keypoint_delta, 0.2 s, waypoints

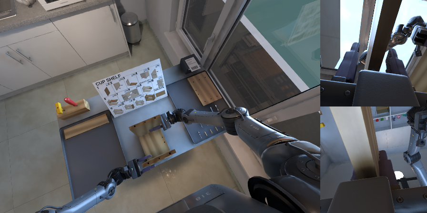R -61 840 151, -92 0 -40, 40 0 -92, 20. L -51 842 -39, 92 1 39, -39 1 92, 47. Base. Camera 963, 0 94 33, 100 0 0

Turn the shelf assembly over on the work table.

R500499501507499480492499517 L513500507500500500500500500 B500500500
